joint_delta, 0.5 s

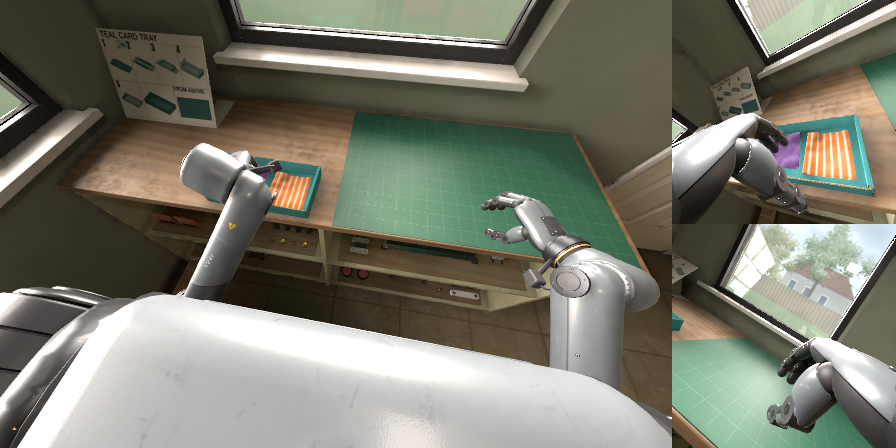R joints -30 21 13 143 49 -50 -10, 446 -299 971, 45 26 -85, 85 16 50, 41, tips 17 18 123, 26 76 125, 6 76 125, -15 76 121. L joints -8 20 -15 142 -12 -97 52, 444 269 982, 15 -7 -99, -83 -55 -9, 71, tips 17 -2 126, 27 -89 125, 6 -90 124, -16 -88 121. Torso joints 683. Base. Head 10 60. Camera 116 12 1421, 49 9 -87, 17 -98 0

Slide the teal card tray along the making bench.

R500500500500500500500499t500500500i500500500m500500500r500500500 L484530524466609587398467t500486498i498520500m500520500r502519500 B500500500 E499500
